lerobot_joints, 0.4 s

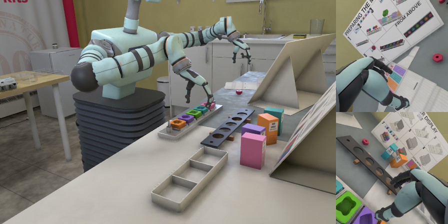R joints 71 71 -39 118 90 -103 93, 565 -235 95, -1 0 -100, 100 -5 -1, 65, tips 12 1 105, 18 78 106, 3 78 105. L joints 43 87 -7 119 102 -94 69, 521 341 132, -2 0 -100, -100 3 2, 44, tips 12 -1 104, 12 -78 105, 5 -36 62. Torso joints 130. Base. Camera 975 -1047 384, -52 79 -33, 84 53 -5
{"right_j1.pos": 70.7, "right_j2.pos": 71.4, "right_j3.pos": -39.3, "right_j4.pos": 117.8, "right_j5.pos": 90.1, "right_j6.pos": -102.9, "right_j7.pos": 93.1, "right_grip.pos": 80, "right_thumb_x.pos": 12.1, "right_thumb_y.pos": 0.6, "right_thumb_z.pos": 104.6, "right_index_x.pos": 17.5, "right_index_y.pos": 77.9, "right_index_z.pos": 105.6, "right_middle_x.pos": 2.9, "right_middle_y.pos": 78.0, "right_middle_z.pos": 105.1, "left_j1.pos": 42.8, "left_j2.pos": 87.1, "left_j3.pos": -7.0, "left_j4.pos": 119.4, "left_j5.pos": 101.7, "left_j6.pos": -93.9, "left_j7.pos": 69.0, "left_grip.pos": 54, "left_thumb_x.pos": 12.5, "left_thumb_y.pos": -0.7, "left_thumb_z.pos": 104.3, "left_index_x.pos": 12.3, "left_index_y.pos": -77.6, "left_index_z.pos": 105.2, "left_middle_x.pos": 5.4, "left_middle_y.pos": -36.2, "left_middle_z.pos": 62.4, "t1.pos": 129.7, "forward.pos": 0.0, "left.pos": 0.0, "turn_left.pos": 0.0}

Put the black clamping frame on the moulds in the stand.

{"right_j1.pos": 68.4, "right_j2.pos": 72.1, "right_j3.pos": -36.2, "right_j4.pos": 109.6, "right_j5.pos": 88.5, "right_j6.pos": -97.0, "right_j7.pos": 81.1, "right_grip.pos": 80, "right_thumb_x.pos": 12.2, "right_thumb_y.pos": 0.3, "right_thumb_z.pos": 104.6, "right_index_x.pos": 17.5, "right_index_y.pos": 78.1, "right_index_z.pos": 105.6, "right_middle_x.pos": 3.0, "right_middle_y.pos": 78.4, "right_middle_z.pos": 105.1, "left_j1.pos": 70.3, "left_j2.pos": 69.4, "left_j3.pos": -30.6, "left_j4.pos": 117.0, "left_j5.pos": 96.7, "left_j6.pos": -109.1, "left_j7.pos": 88.0, "left_grip.pos": 54, "left_thumb_x.pos": 12.4, "left_thumb_y.pos": -1.3, "left_thumb_z.pos": 104.3, "left_index_x.pos": 12.3, "left_index_y.pos": -77.3, "left_index_z.pos": 105.2, "left_middle_x.pos": 5.4, "left_middle_y.pos": -36.2, "left_middle_z.pos": 62.5, "t1.pos": 129.7, "forward.pos": 0.0, "left.pos": 0.2, "turn_left.pos": 0.0}
